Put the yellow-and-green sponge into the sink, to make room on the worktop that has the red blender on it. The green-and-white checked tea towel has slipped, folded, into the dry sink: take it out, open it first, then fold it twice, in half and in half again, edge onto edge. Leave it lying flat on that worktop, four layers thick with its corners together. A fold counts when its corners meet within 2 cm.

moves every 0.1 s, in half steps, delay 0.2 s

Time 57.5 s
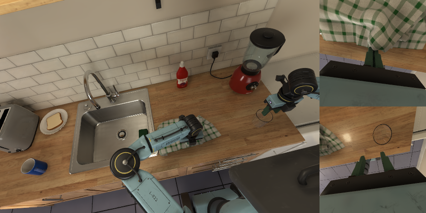C558 R604666334500600500598500520044e672631307 L513698314500600500598500519003e454627273

R426542489500494500500e445504531 L474482493
R424544487500492502500 L474482493
R426544489500492502500 L474484495
R426544489500494500500 L476484494
R428544489500494500500 L474482495
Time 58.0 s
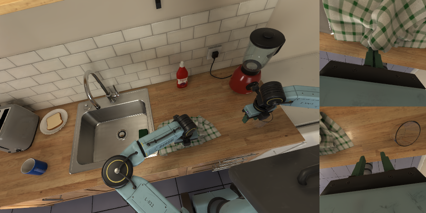C558 R584678331500600500596500527044e659632315 L507694313500600500598500519003e449626268

R432546489500494502500 L474482493
R438550491500494502500 L476484492
R444552493500494500500 L474484495
R448554495502496500500 L474482495
R452556495502496502500e456520507 L476482494
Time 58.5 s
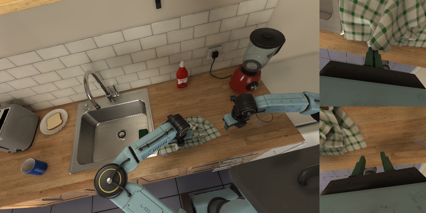C558 R566691328500600500595500532044e642637321 L500689311500600500598500519003e445626261

R456554495500496502500 L478484494498500500500e492496482
R464546497500496500500 L482488496e494494486
R472534497 L486490498
R484520498500498500500 L492496498
hold
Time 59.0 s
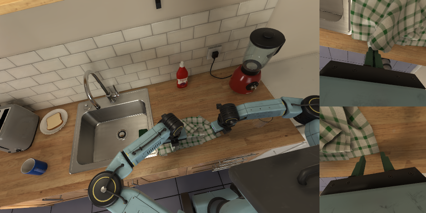C558 R554704327500600500593500536044e630643323 L494685310500600500598500519003e442626256

L500500500
R500500500
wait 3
R496516500
R494532498
R494534498
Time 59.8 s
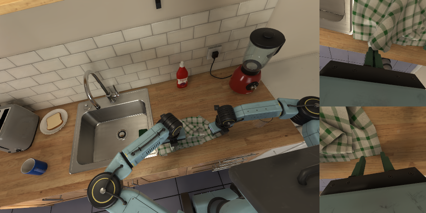C558 R553706327500600500593500536044e627644324 L493685310500600500598500519003e442626255

R496526500
R496520500
R498518500
R500516500
R500514500
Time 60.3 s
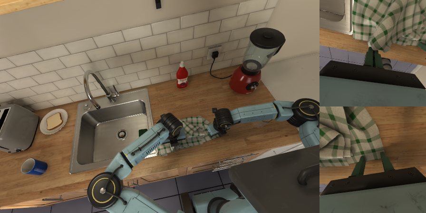C558 R552713327500600500593500536044e626649324 L493685310500600500598500519003e442626255

R500512500
hold
hold
R500508500500500500490
R500504500500500500490
R502504500500500500490
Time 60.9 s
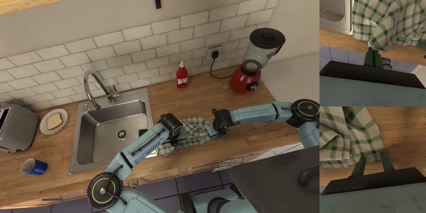C558 R551715327500600500593500536044e626649324 L493685309500600500598500519003e442626256

R502504500500500500490
R502504500500500500490
R500504500500500500490
R500504500500500500490
R500504500500500500492
